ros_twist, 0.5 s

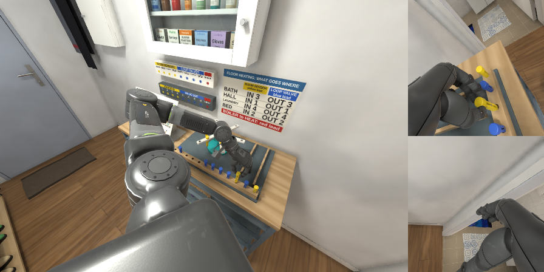R 541 -175 609, -1 0 -100, 100 0 -1, 96, tips 15 -12 123, 21 106 124, 4 106 125, -13 107 122, -28 104 102. L 323 336 112, 0 0 -100, -64 77 0, 11, tips 15 -32 125, 24 -58 126, 6 -58 126, -10 -41 64, -21 -39 58. Base. Head 65 40. Camera 28 79 637, 32 69 -65, 90 -43 0

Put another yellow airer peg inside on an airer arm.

right_twist: {linear: {x: -0.002, y: 0.000, z: 0.001}, angular: {x: 0.00, y: 0.00, z: 0.00}}
right_gripper: {position: 0.096}
right_thumb: {thumb_x: 0.000, thumb_y: 0.000, thumb_z: 0.000}
right_index: {index_x: 0.000, index_y: 0.000, index_z: 0.000}
right_middle: {middle_x: 0.000, middle_y: 0.000, middle_z: 0.000}
right_ring: {ring_x: 0.000, ring_y: 0.000, ring_z: 0.000}
right_little: {little_x: 0.000, little_y: 0.000, little_z: 0.000}
left_twist: {linear: {x: 0.101, y: 0.193, z: 0.166}, angular: {x: 0.00, y: 0.00, z: 0.11}}
left_gripper: {position: 0.000}
left_thumb: {thumb_x: 0.002, thumb_y: -0.010, thumb_z: -0.003}
left_index: {index_x: -0.001, index_y: 0.007, index_z: -0.003}
left_middle: {middle_x: -0.001, middle_y: 0.008, middle_z: -0.003}
left_ring: {ring_x: 0.000, ring_y: 0.000, ring_z: -0.006}
left_little: {little_x: 0.000, little_y: 0.000, little_z: -0.008}
cmd_vel: {linear: {x: 0.000, y: 0.000}, angular: {z: 0.000}}
head: {pan: 0.00, tilt: 0.00}
